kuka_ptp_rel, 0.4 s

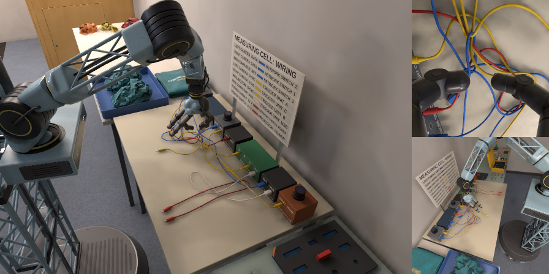R joints 14 59 51 109 -64 48 -111, 635 250 87, 0 0 -100, -100 -6 0, 24, tips 0 -25 158, 30 124 157, 0 23 160, -30 124 157. Torso joints 606. Base. Camera 413 -843 909, 19 76 -62, 97 -23 1

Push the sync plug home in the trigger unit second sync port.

PTP_REL {A1 -1.25, A2 1.58, A3 -1.48, A4 -2.44, A5 -0.83, A6 -0.54, A7 0.65}
GRIP(13.4)
SET_thumb({thumb_x 0.0, thumb_y 1.0, thumb_z 0.1})
SET_middle({middle_x 0.0, middle_y -4.0, middle_z 0.0})
